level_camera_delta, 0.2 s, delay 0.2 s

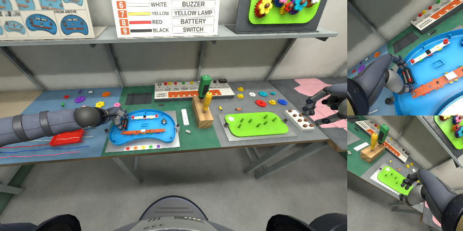R 419 268 232, 0 100 0, -10 0 100, 19, tips 15 29 124, 24 64 125, 6 63 125, -10 40 66, -21 39 60. L -256 486 377, 12 99 7, 7 7 -100, 57, tips 15 -11 124, 24 -83 125, 7 -82 125, -10 -43 56, -22 -42 51. Base. Head 0 49. Camera 533, 0 75 66, 100 0 0

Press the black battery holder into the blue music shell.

R500500500500500500499t500500500m500499500l500500500 L500500499496500499503t500500500i500501500m500494501r500500500l500500500 B500500500 E500499
